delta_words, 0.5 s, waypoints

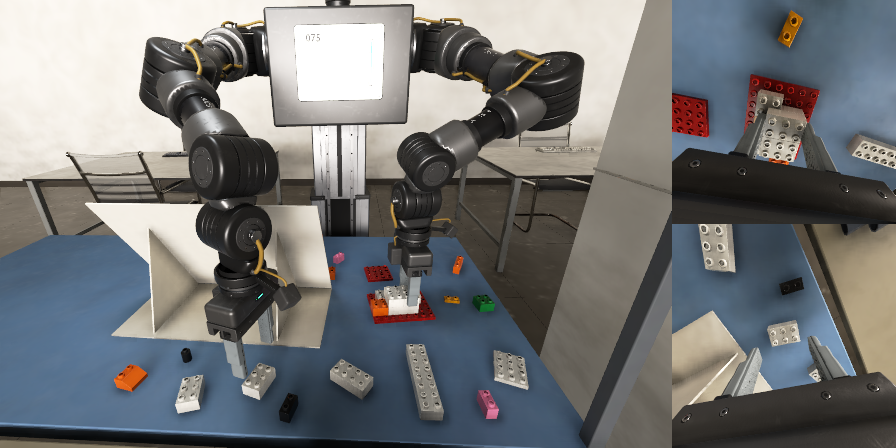R -135 365 372, 0 100 0, -35 0 -94, 62. L 145 392 558, 0 100 0, 8 0 -100, 46. Base. Camera 436, -1 38 92, 100 2 0

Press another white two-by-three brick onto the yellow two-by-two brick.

R right 0 L down 1 ccw 1 open 11 B500500500
